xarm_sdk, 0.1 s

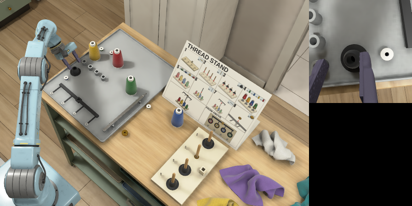R 563 355 63, 0 -62 -79, -100 0 0, 46. Base. Camera -21 -639 1464, 42 34 -84, 66 -75 2
arm.set_servo_cartesian([563.2, 355.3, 63.0, -179.8, -38.1, -90.1])
arm.set_gripper_position(545)
base.move(0.0, 0.0, 0.0)

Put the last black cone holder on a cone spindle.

arm.set_servo_cartesian([563.1, 354.5, 59.1, -179.8, -38.0, -90.0])
base.move(0.0, 0.1, 0.0)
